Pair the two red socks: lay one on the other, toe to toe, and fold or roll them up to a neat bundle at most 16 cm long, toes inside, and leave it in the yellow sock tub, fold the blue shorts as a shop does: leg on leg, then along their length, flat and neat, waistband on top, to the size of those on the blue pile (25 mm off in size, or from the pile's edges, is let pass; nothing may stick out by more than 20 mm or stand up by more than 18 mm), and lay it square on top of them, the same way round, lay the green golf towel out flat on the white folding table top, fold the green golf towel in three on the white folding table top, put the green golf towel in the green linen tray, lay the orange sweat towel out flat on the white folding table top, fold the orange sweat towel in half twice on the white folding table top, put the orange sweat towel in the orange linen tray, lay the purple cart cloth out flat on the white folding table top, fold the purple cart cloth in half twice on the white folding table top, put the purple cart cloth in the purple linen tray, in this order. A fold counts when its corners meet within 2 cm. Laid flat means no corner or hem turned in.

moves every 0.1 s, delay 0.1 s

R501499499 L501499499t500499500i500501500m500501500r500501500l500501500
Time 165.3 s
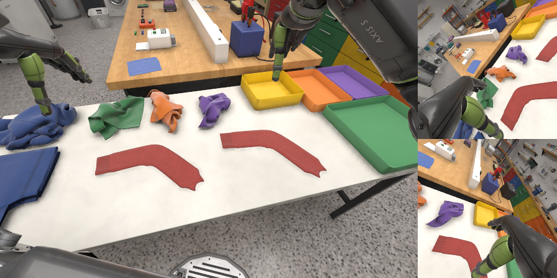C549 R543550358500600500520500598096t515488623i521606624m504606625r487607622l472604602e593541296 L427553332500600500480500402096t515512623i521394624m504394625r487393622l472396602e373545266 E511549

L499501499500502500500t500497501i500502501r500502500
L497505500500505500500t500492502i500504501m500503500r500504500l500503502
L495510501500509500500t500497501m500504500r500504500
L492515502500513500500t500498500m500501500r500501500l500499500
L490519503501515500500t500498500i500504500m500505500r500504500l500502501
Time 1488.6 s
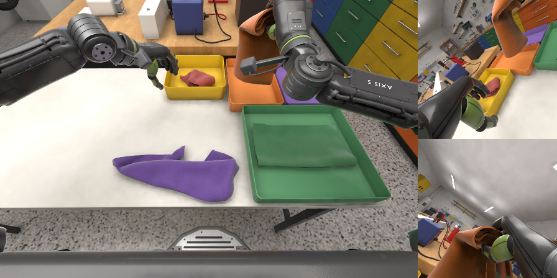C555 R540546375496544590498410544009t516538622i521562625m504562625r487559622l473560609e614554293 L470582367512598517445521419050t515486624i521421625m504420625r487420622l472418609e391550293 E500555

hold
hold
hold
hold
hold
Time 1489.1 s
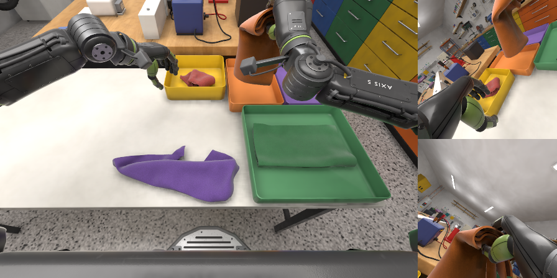C555 R540546375496544590498410544009t516538622i521562625m504562625r487559622l473560609e614554293 L470582367512598517445521419050t515486624i521421625m504420625r487420622l472418609e391550293 E500555

hold
hold
hold
hold
hold
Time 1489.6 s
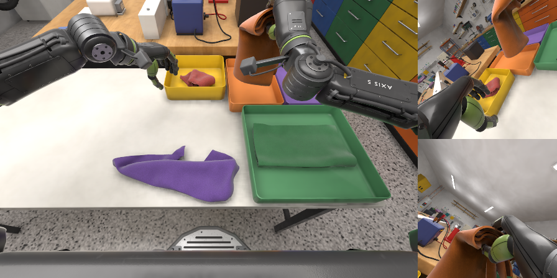C555 R540546375496544590498410544009t516538622i521562625m504562625r487559622l473560609e614554293 L470582367512598517445521419050t515486624i521421625m504420625r487420622l472418609e391550293 E500555

hold
R501499503
R501499507
R501500512
R501501515500501500500
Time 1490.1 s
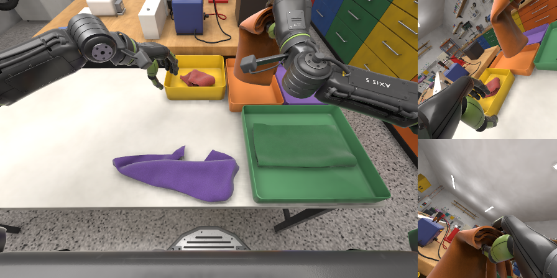C555 R540546378496544590498410544009t516538622i521562625m504562625r487559622l473560609e614555293 L470582367512598517445521419050t515486624i521421625m504420625r487420622l472418609e391550293 E500555

R501502517
R501503517
R502504517500501500500
R502504517e493501506
R502505516501501501500e493500506
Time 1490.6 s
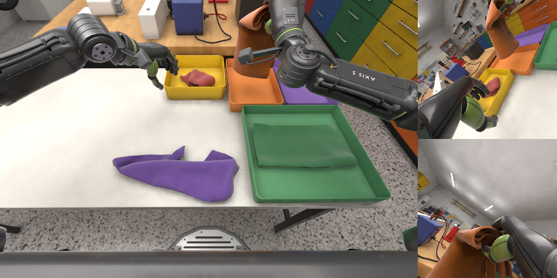C555 R541548388498544590498410544009t516538622i521562625m504562625r487559622l473560609e611556296 L470582367512598517445521419050t515486624i521421625m504420625r487420622l472418609e391550293 E500555

R502505516
R500506515
R501506515500501500500
R501507515
R502509514
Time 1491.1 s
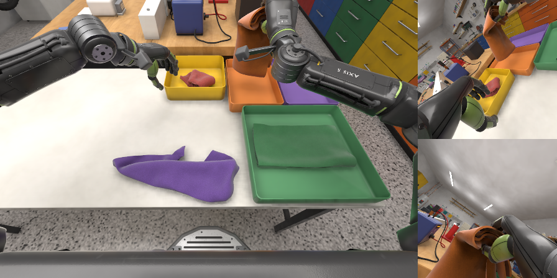C555 R542552397499544590500410544009t516538622i521562625m504562625r487559622l473560609e607558299 L470582367512598517445521419050t515486624i521421625m504420625r487420622l472418609e390550293 E500555

R501511513500501500500
R501512513
R501512514
R501513514
R501512513e491504506
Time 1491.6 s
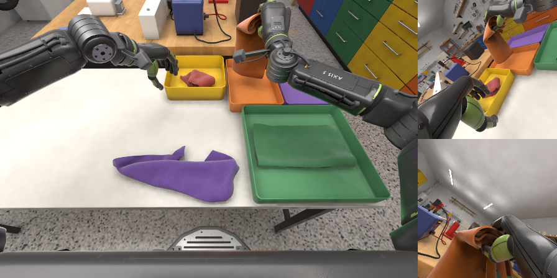C555 R542559405499544590500410544009t516538622i521562625m504562625r487559622l473560609e603561301 L470582367512598517445521419050t515486624i521421625m504420625r487420622l472418609e391550292 E500555

R500512513e490503506
R500513512
R501513512
R501513513
R500508513
